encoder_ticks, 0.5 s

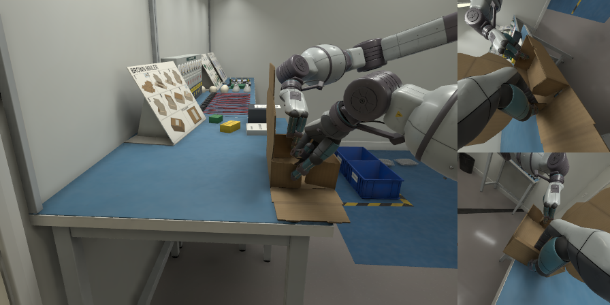R joints 88 45 -74 91 103 -54 -58, 734 -104 44, 9 11 -99, 2 99 11, 3, tips 21 43 153, 24 77 154, 9 56 79. L joints 58 38 -37 106 58 -60 -55, 755 130 46, 52 6 -85, -12 99 -1, 0, tips 20 -50 152, 25 -66 154, 9 -56 78. Torso joints 451. Base. Camera 869 829 332, 6 -94 -32, -100 -7 0
3052,2558,1207,3083,3215,1428,1392,3,21,43,153,24,77,154,9,56,79,2711,2484,1629,3249,2704,1369,1425,0,20,-50,152,25,-66,154,9,-56,78,451,0,0,2048

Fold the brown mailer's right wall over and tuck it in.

3046,2551,1191,3064,3220,1441,1373,0,23,57,149,25,66,151,9,55,79,2715,2482,1628,3245,2704,1366,1423,0,25,-76,141,30,-42,143,9,-56,78,449,0,0,2048
